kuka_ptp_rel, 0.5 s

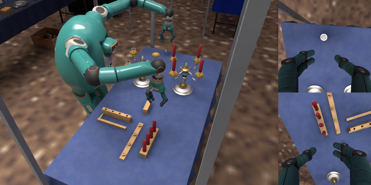R joints 77 77 -61 82 -85 94 52, 498 -412 1011, 0 0 -100, -87 49 0, 43, tips 0 -31 145, 12 30 147, -12 30 146. L joints 78 74 -77 75 -82 79 3, 512 433 922, 0 -1 -100, 97 -25 0, 51, tips 0 34 145, 12 -33 147, -12 -34 147. Torso joints 486. Base. Camera 550 -1329 1883, -12 74 -66, 99 14 -2

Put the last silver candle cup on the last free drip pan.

R: GRIP(44.1)
L: PTP_REL {A1 -5.75, A2 -3.93, A3 -0.84, A4 -10.30, A5 0.17, A6 -5.58, A7 3.63}
L: GRIP(51.5)
